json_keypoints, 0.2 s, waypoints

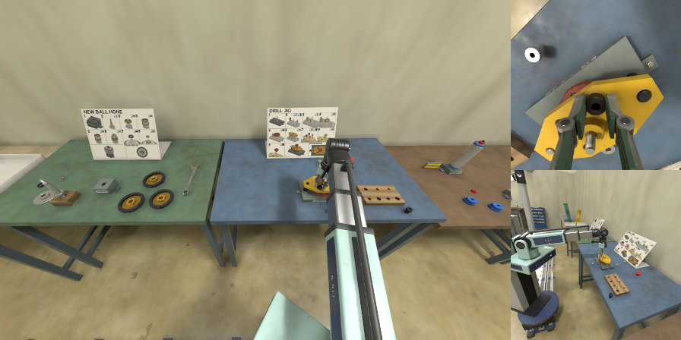R 625 250 88, 0 0 -100, 0 100 0, 22. Base. Camera 22 216 716, 58 40 -71, 56 -83 0
{"arm": {"points": [625.3, 250.2, 208.4, 625.0, 229.1, 88.4, 625.1, 271.5, 88.5]}, "base": [0.0, 0.0, 0.000]}

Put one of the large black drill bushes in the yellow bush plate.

{"arm": {"points": [625.2, 250.3, 208.4, 624.8, 221.5, 88.4, 625.0, 279.1, 88.4]}}
